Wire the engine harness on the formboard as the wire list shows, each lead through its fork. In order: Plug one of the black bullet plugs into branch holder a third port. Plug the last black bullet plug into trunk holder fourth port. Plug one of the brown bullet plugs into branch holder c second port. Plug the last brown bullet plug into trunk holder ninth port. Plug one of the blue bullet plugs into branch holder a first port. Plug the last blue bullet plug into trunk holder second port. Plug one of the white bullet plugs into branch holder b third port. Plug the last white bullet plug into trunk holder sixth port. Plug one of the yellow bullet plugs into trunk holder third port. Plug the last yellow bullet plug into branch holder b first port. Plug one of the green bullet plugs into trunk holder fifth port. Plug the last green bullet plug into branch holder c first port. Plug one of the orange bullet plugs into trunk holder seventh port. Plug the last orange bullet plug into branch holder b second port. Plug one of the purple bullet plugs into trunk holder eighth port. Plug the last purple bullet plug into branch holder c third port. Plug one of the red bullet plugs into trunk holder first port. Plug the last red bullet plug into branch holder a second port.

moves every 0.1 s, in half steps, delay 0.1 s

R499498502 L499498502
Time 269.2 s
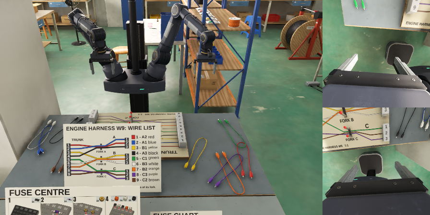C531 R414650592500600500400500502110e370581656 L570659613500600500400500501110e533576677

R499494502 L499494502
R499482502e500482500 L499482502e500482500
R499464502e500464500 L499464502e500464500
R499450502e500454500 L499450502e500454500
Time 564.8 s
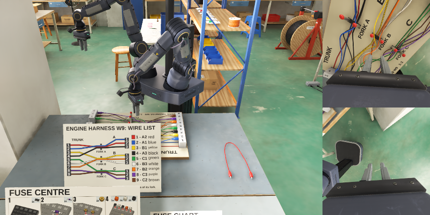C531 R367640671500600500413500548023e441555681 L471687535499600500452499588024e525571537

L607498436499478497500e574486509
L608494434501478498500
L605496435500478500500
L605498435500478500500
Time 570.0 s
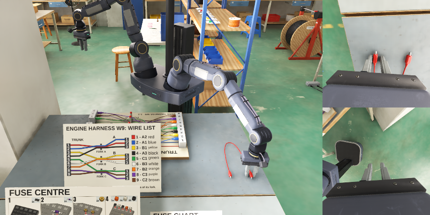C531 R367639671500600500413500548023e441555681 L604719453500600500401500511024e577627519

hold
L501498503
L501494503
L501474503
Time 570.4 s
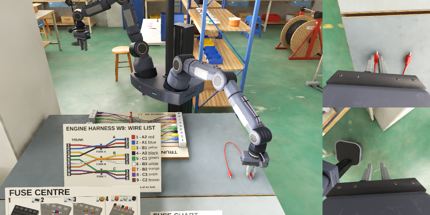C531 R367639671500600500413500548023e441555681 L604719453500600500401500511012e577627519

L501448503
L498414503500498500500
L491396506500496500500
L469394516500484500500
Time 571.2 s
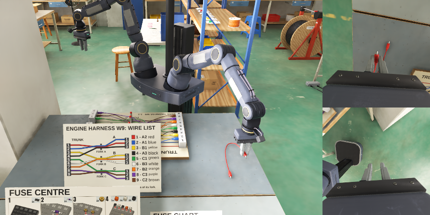C531 R367639671500600500413500549023e441555681 L589690461501600499402501483012e571592527

L402496553501448503500
L405498553501448503500
L406496555500448500500
L404496554500448500500
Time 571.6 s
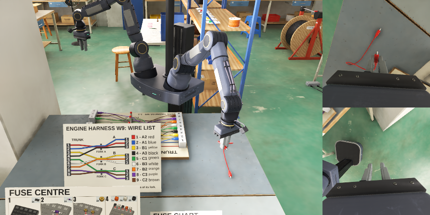C531 R367639671500600500413500548023e441555681 L568690472500600500415500447012e561580532

L403496552502448501500
L402494550502448501500
L400492554500446500500
L404494554500448500500
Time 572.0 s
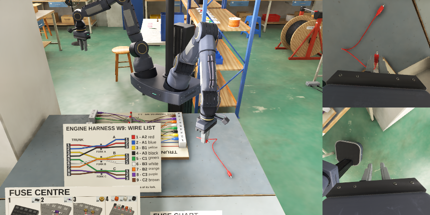C531 R367639671500600500413500548023e441555681 L550689481500600500437500422012e553574535

L401496555501446503500
L403496552501448503500
L402500553500448500500e456484515
L410520553500450500500
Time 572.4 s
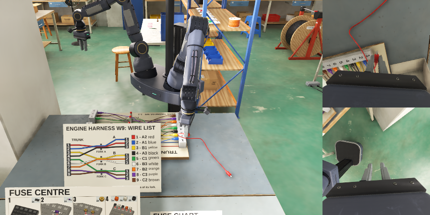C531 R367639671500600500413500548023e441555681 L527688494500600500475500403012e541568540

L419544549500452500500
L449572534502466501500
L479588520502482501500
L500576507499492502500
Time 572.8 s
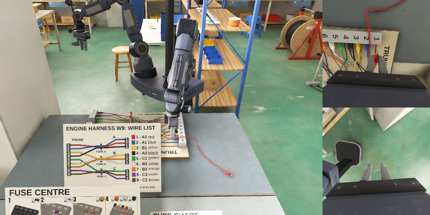C531 R367640671500600500413500548023e441556681 L515702501500600501500501400012e529574534

L506552501
L506524501
hold
hold
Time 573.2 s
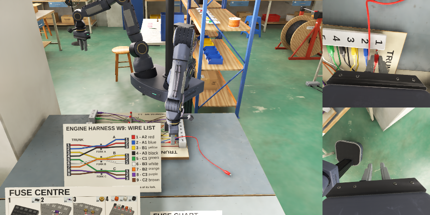C531 R367639671500600500413500548023e441555681 L515709501500600500501500400012e527578530

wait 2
L502500501
hold
L508500498
L515500498
L517500499500502500500
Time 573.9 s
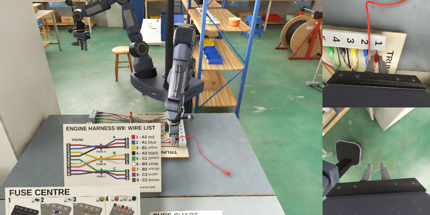C531 R367640671500600500413500548023e441556681 L516709501500600500501500400012e528578529

L518500501
L519500500
L521500501
L525500501
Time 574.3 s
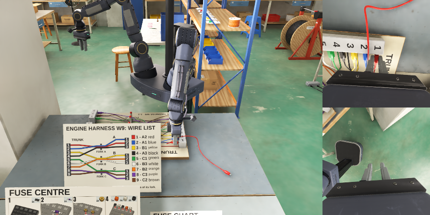C531 R367640671500600500413500549023e441555681 L519709501499600500500500400012e531578529

L527500502
L522500502
hold
L513500501
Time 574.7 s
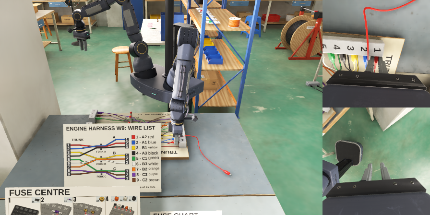C531 R367640671500600500413500549023e441555681 L520709501498600500500500400012e532578529

L508500502
L504500500
L503500502
hold
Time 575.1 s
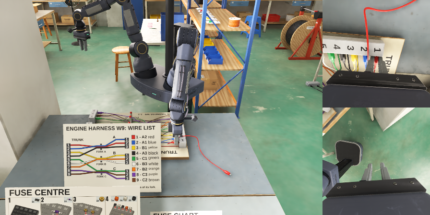C531 R367640671500600500413500548023e441555681 L520709501499600500500500400012e531578529

hold
hold
L502500501500500500500
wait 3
L502500501500500500515
L502500501500500500512
hold
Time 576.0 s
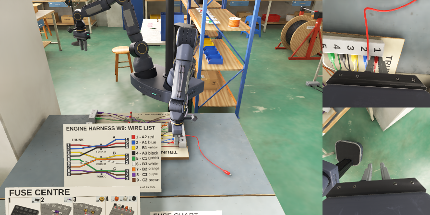C531 R367640671500600500413500548023e441556681 L520710501500600500500500400014e530578529

L500498500
L501490503
L498468503
L500438500
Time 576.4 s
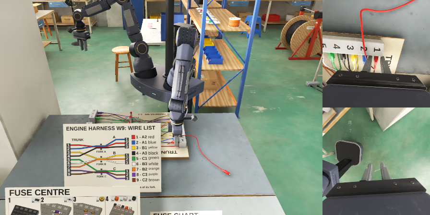C531 R367639671500600500413500548023e441556681 L520708501500600500500500400024e531577531

L506408494500504500500
L525402482500510500500
L556422461500520500500
L584454446501528498500
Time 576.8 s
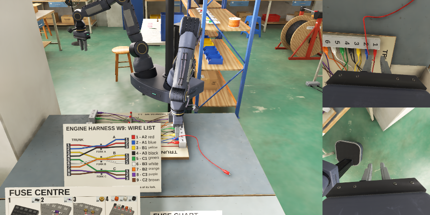C531 R367640671500600500413500548023e441555681 L521692499499600499497499400024e536568540

L601482437501532498500
L610496433500532500500
L609502435500532500500
L608502437500534500500
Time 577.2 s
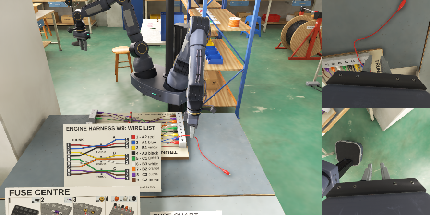C531 R367639671500600500413500548023e441556681 L544687485500600500473500404024e548571537

L609504435500534500500
L610504433498534499500
L609500432498534499500e550554467
L605502435500534500500
